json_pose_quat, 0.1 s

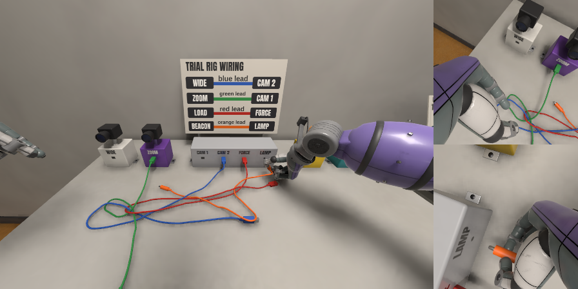R 605 -173 43, 40 73 -55, 11 -64 -76, 2, tips 17 34 106, 19 57 108, 7 44 63, -10 43 56. L 417 338 242, 5 -66 -75, -61 -62 50, 10, tips 15 -29 124, 15 -65 126, 6 -43 74, -10 -40 66. Base. Camera 203 1 390, 85 1 -52, 1 -100 0
{"right": {"position": [0.605, -0.173, 0.043], "rotation": [0.424, -0.880, 0.036, -0.210], "gripper": 0.002, "thumb": [0.017, 0.034, 0.106], "index": [0.019, 0.057, 0.108], "middle": [0.007, 0.044, 0.063], "ring": [-0.010, 0.043, 0.056]}, "left": {"position": [0.417, 0.338, 0.242], "rotation": [0.327, 0.888, -0.292, 0.136], "gripper": 0.010, "thumb": [0.015, -0.029, 0.124], "index": [0.015, -0.065, 0.126], "middle": [0.006, -0.043, 0.074], "ring": [-0.010, -0.040, 0.066]}, "base": [0.000, 0.000, 0.000]}

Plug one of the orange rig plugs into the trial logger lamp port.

{"right": {"position": [0.616, -0.173, 0.042], "rotation": [0.423, -0.881, 0.039, -0.209], "gripper": 0.000, "thumb": [0.019, 0.041, 0.102], "index": [0.020, 0.048, 0.103], "ring": [-0.010, 0.042, 0.056]}, "left": {"thumb": [0.015, -0.030, 0.124], "index": [0.015, -0.065, 0.125]}}
